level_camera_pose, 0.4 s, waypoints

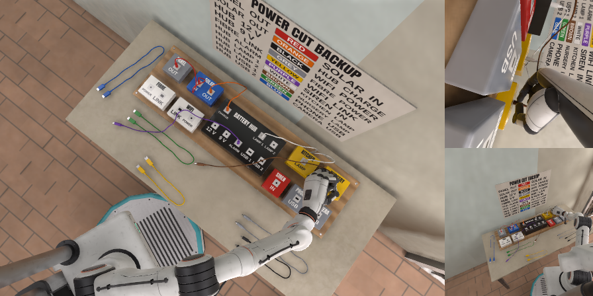R 439 1210 44, 88 43 21, -21 -3 98, 0, tips 22 55 154, 26 80 157, 9 63 92, -14 61 81, -31 58 74. Base. Camera 1277, 0 99 15, 100 0 0
R610802261588543521479497598000t500500500i500500500m500500500r500500500l500500500 B500500500

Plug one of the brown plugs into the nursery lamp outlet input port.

R610802261588543520479497598011t502489501i498510499m500499510r500498508l502498510
